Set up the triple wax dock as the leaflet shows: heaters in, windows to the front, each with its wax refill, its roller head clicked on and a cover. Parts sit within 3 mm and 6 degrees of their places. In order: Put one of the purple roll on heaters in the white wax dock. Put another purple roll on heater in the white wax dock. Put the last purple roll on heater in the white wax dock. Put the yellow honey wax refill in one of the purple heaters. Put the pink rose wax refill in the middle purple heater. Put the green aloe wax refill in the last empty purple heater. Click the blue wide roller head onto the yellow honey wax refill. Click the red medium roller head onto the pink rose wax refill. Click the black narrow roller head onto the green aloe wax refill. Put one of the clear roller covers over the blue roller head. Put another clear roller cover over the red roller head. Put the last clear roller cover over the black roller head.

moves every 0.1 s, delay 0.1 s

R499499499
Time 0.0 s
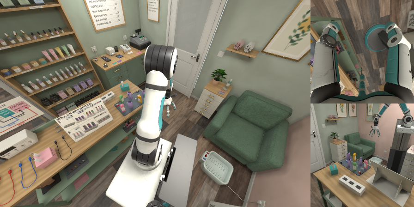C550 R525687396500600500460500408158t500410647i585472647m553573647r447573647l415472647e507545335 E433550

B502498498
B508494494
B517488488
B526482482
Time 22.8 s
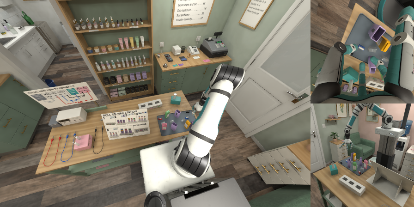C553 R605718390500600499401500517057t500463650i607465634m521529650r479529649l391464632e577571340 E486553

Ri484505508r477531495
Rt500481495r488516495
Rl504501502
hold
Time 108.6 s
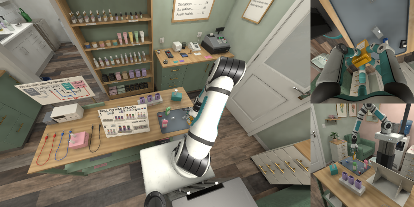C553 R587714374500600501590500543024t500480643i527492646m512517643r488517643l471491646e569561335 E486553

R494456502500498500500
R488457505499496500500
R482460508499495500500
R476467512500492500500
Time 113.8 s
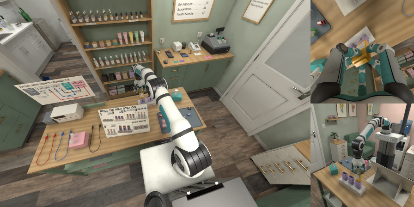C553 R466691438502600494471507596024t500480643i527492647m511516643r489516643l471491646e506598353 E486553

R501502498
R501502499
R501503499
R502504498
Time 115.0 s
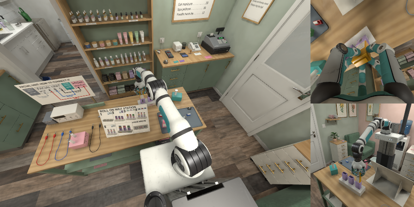C553 R466698438502600494471507596024t500480643i527492647m512516643r489516643l471491646e505602353 E486553

R501504499
R501503498
R502503498
R502504499
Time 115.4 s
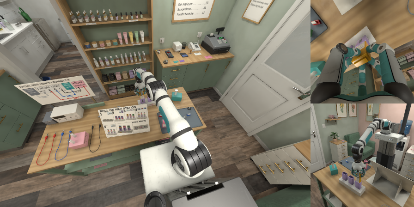C553 R466700438502600494471507596024t500480643i527492647m512516643r489516643l471491646e505604354 E486553

R502504499
R501504498
R501504498
R502504499
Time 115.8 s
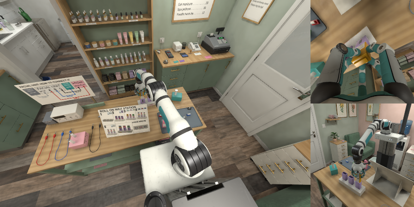C553 R466703438502600494471506596024t500480643i527492647m512516643r489516643l471491646e505605354 E486553

R502504499r502495498
R502504499
R502504498
R502504498m498493496
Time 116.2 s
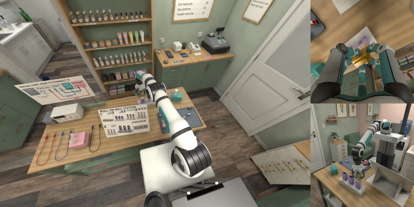C553 R466705438502600494471506596024t500480643i527492647m512516643r489516643l471491646e505607354 E486553

R501504499r501494497l519505491
R501504499
R501504499
R502504498
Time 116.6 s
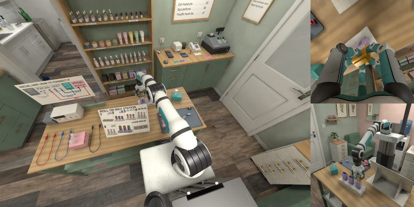C553 R466708438502600494471506596024t500480643i527492647m512516643r489516643l471491646e505609354 E486553

R502504498
R502504499
R501504499
R501504499
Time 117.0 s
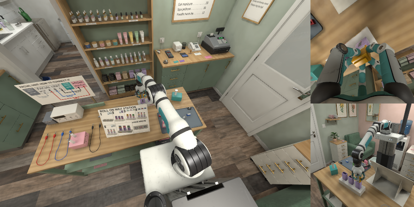C553 R466710438502600494471507596024t500480643i527492647m512516643r489516643l471491646e505611355 E486553

R501503499
R502503498l519504492
R502502498m498494497
R502502499
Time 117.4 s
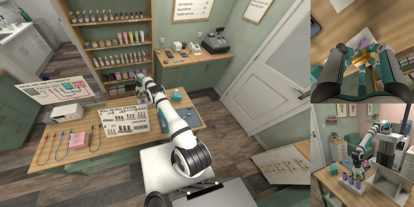C553 R466712438502600494471506596024t500480643i527492647m512516643r489516643l471491646e505613355 E486553

R502502499r501495498
R502502499
R501501499
R501501499
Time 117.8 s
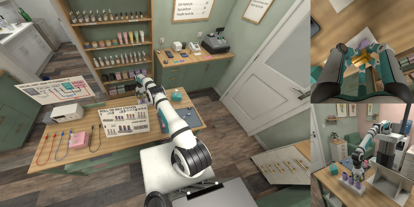C553 R466714438502600494471507596024t500480643i527492647m512516643r489516643l471491647e505614355 E486553

R501501498
R502502498
R502501498
Rm499494497l519505491
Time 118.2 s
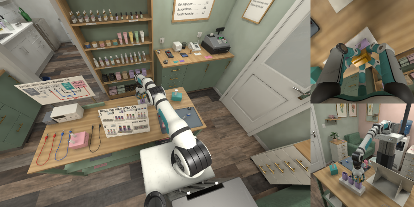C553 R466715438502600494471506596024t500480643i527492647m512516643r489516643l471491647e505616355 E486553

hold
hold
R501500499
R501501499
R502501498
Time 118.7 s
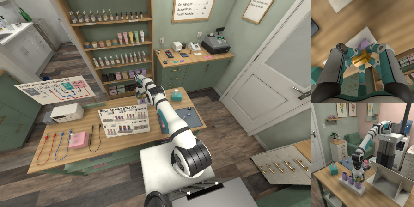C553 R466715438502600494471506596024t500480643i527492647m512516643r489516643l471491646e505616355 E486553

R502498499
hold
R501499499
hold
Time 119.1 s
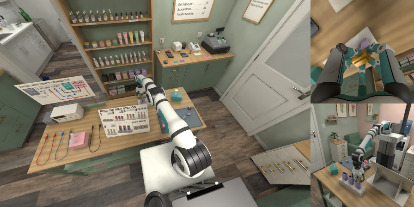C553 R466715438502600494471507596024t500480643i527492647m512516643r489516643l471491646e505617355 E486553

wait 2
R502499498t500502499i486503494m499495498r501496498l515503494
Rt500501499i495501498m500498499r500499499l505501498
Rt500499500i501500500m500501500r500501500l499500500
hold
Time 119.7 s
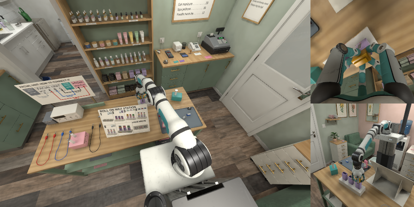C553 R466715438502600494471506596024t500479643i527492647m512516643r489516643l470491646e505616355 E486553

Rt500499500i501500500m501501500r499501500
Rt500499500l500499500
Rt500497500i503499500m502502500r497502500l498499500
Rt500491501i506497499m506507501r494507501l494497499
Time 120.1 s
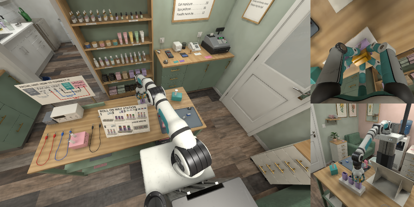C553 R466715438502600494471507596028t500478643i529491647m512518643r488518643l468490647e505616355 E486553

Rt500489503i507497500m507510503r492510503l493497500
Rt500489503i505498500m507509503r493509503l495498500
Ri502499500m505507502r495507502l499500500
Rt500496501m503504501l502501500
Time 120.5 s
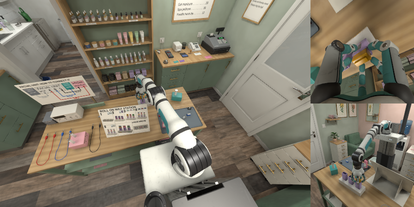C553 R466715438502600494471506596051t500466646i535489647m519527646r480527646l462488647e505616355 E486553

hold
R501495499
R502491498t500499500l501500500
R502486498
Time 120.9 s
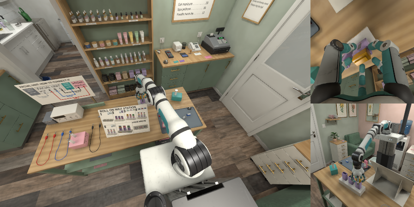C553 R466714438502600494471506596057t500464646i535489646m521529646r478529646l464489647e505616355 E486553

R501482499
R501481499
R502482499
R502485499
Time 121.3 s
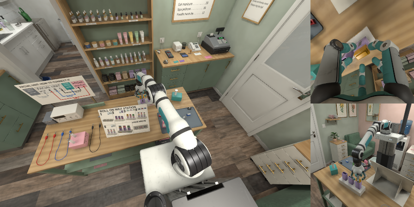C553 R466708438501600494471506596057t500463646i535489646m521529646r478530646l465489646e505610355 E486553

R502489499
R501494498
R501497498
hold
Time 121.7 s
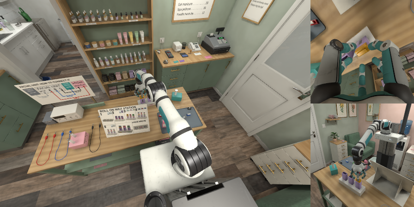C553 R466704438502600494471506596057t500463646i535489646m521529646r478530646l465489646e505606354 E486553

hold
R508497495
R516496490501501500500m501501500
R526493485503502501500
R533493481504502501500
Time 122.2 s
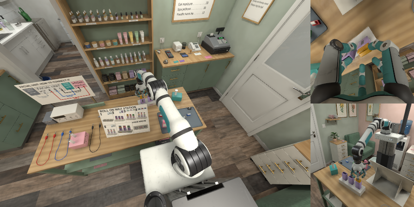C553 R469704436502600494472506596057t500463646i535489646m521530646r478530646l465489646e507600353 E486553

R538493478503503501500
R541495476502503501500t500499500i501500500r499501500l499500500
R542496475502503500500
R543498474501503500500
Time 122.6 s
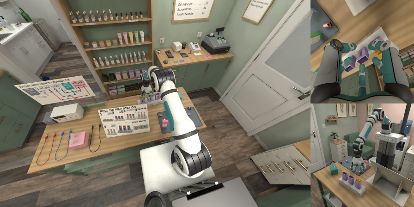C553 R484701428500600499475501597058t500463646i535489646m522530646r478530646l465489646e514580349 E486553

R543500474500503500500
R543501474499503500500m500501500
R539501471499503499500
R535501468500503499500
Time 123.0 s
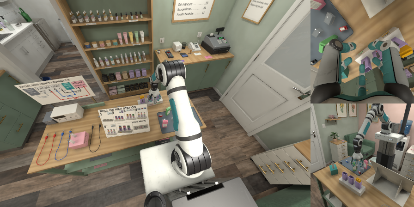C553 R502702417499600500480499598060t500462646i536488646m522530646r478531646l464489647e522568345 E486553

R530501464500503500500
R526500461500503500500t500499500i501500500m501500500r500501500l499499500
R521501457500503500500
R518502455499503500500
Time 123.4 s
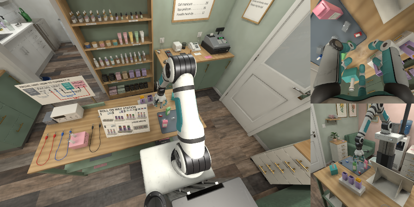C553 R515702402500600501484499599060t500462646i536488646m522531646r478531646l464488647e528559339 E486553

R516504454499503500500
R516504455500503499500
R515506457500503499500
R513507460499503500500
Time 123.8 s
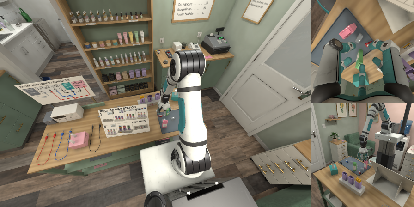C553 R523704383500600501489499599061t500461646i537488646m523531646r478531646l463488647e531552333 E486553

R510507469
R506506480
R503504490
R502501496
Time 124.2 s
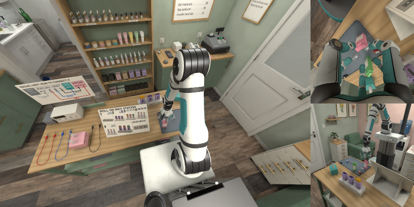C553 R527707370500600500491500600061t500461646i537488646m523531646r478531646l463488647e533550331 E486553

hold
hold
R501502499
R500506499500501500500
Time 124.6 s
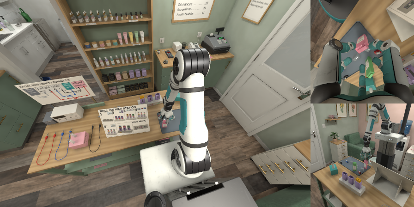C553 R527708369500600500491500600061t500461646i537488646m523531646r478531646l463488647e533550331 E486553

R500511499
R501514500
R501517500
R500517499501501501500
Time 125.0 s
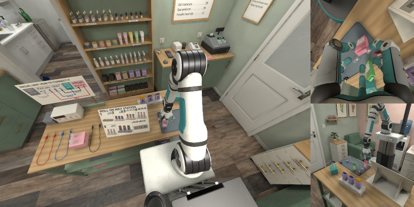C553 R527712369500600500492500600061t500461646i537488646m523531646r478531646l463488647e532554335 E486553

R500517498
R501515499
R501512499
R501507500
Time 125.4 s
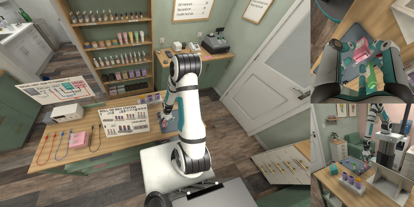C553 R527720369499600500493500600061t500461646i537488646m523531646r478531646l463488647e531559340 E486553

R501503499
hold
hold
Rt500501500i498500500m499499500r500499500l502501500
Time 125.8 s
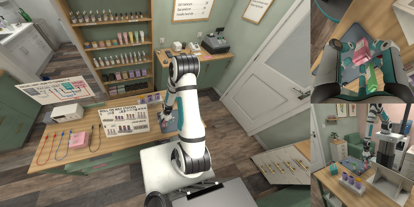C553 R527722368499600500493500600061t500461646i537488646m523531646r478531646l463488647e531561342 E486553

Rt500505500i495501500m497496500r502496500l505502500
Rt500508500i492502500m495494500r504493500l508503500
Rt500510500i490503500m494492500r506491500l510503500
Rt500511500i489504500m493491500r507491500l511504500
Rt500512500i489504500m493491500r507491500
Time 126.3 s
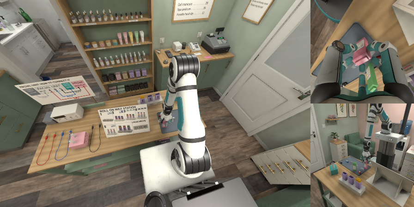C553 R527722368499600500493500600048t500468646i530490647m519526646r481526646l469490647e531561342 E486553

Rt500502500i497501499m499499500r501499500l503501499
R501500500t500500499i493501496m499498498r502498498l508501496
Rt500501497i489502493m497496495r503496495l513503493
Rm496495496r504495496
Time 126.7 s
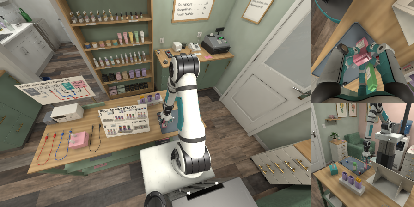C553 R527722369499600500493500600034t500476646i529492648m515520646r485520646l471492648e531561342 E486553

hold
hold
Rm498497499
hold
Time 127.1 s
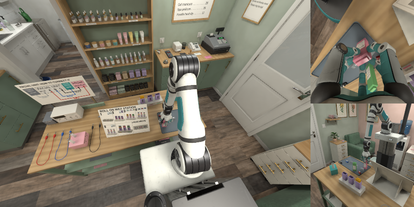C553 R527722369499600500493500600028t500478644i529491646m513518644r487518644l472492647e531561342 E486553

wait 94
Rt500503498i484504493m496494496r504493496l516504493
R501498499t500504498i482505492m495493495r505492495l517504492
R501491499
R501482499r505494496l517505492
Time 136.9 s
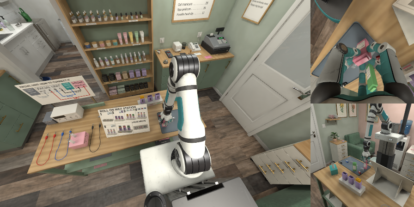C553 R527722368499600500493500600025t500480643i529491646m512517643r488517643l472491646e531561341 E486553

R501471499m496494497r504494497
R501462499
R501455502m497494497
R499453505500499500500
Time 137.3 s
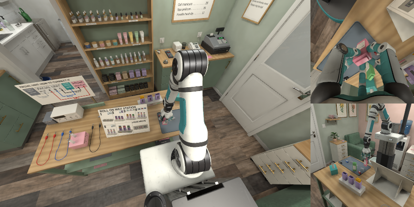C553 R527708369499600501493499600025t500480643i529491646m512517643r488517643l472491646e532552333 E486553

R497456509
R495461515499499499500
R492468523499498499500
R489477530500497500500
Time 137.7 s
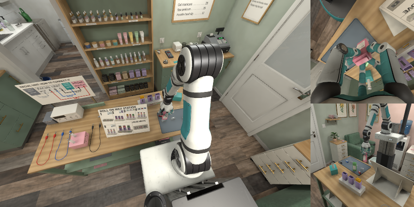C553 R525690374500600500491500600025t500480643i529491646m512517643r488517643l472491646e534543320 E486553

R488486537500497500500
R488492541500496500500
R488495543500496501500
R487497544500496501500
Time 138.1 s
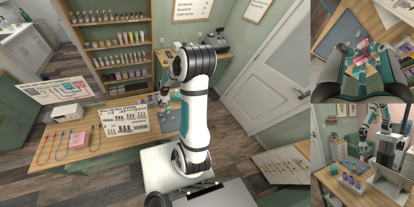C553 R519685391500600500486500599024t500480643i529491646m512517643r488517643l472491646e532545323 E486553

R486499543500496500500i482505492r503494497
R484500542501496500500
R482499541501496500500
R479498541500496500500
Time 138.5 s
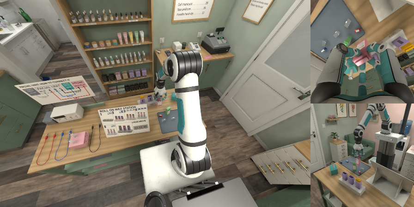C553 R512685410500600500480500598024t500480643i529491646m512517643r488517643l472491646e529554334 E486553

R476498540500496500500
R473499538500496500500
R471500537500497500500r502493497
R470501536500497500500m498494497
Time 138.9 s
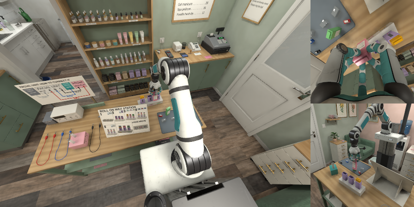C553 R501685427501600498474502597024t500480643i529491646m512517643r489517643l472491646e523566343 E486553

R473503534500497501500
R477504530500497501500l517506492
R485505523
R492505515
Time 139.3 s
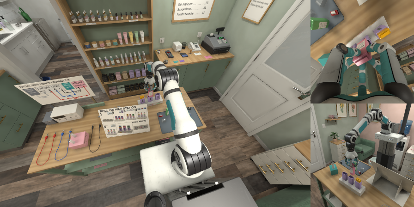C553 R489687441501600497470503595024t500480643i529491646m512517643r488517643l472491646e518583352 E486553

R497502507
hold
hold
R502499499
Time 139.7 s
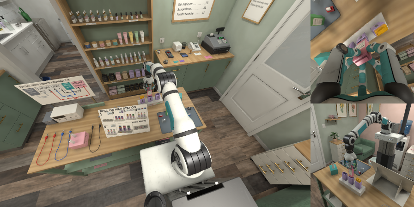C553 R488688444501600498471503596024t500480643i529491646m512517643r488517643l472492646e516590354 E486553

hold
R502500500499500500500
R502500500498500500500
R502502500m498494498
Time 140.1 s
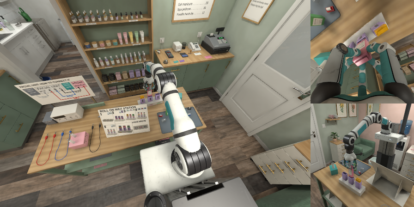C553 R488688444501600497470503595024t500480643i529491646m512517643r488517643l472492646e516590355 E486553

R502502500
R502502499
R502501499l518505492
R502501499
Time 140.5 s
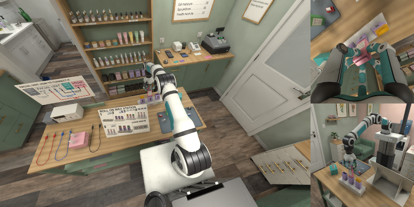C553 R488690445501600496470504595024t500480643i529491646m512517643r488517643l472492646e516593355 E486553

R502501499
R502502499
R501502499
R501501499
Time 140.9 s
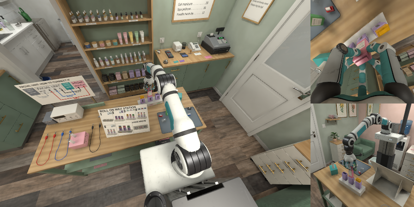C553 R488691445501600496470504595024t500480643i529491646m512517643r488517643l472491646e516593355 E486553

R501502499
R502503499
R502504499r501493497
R502504499m499494497
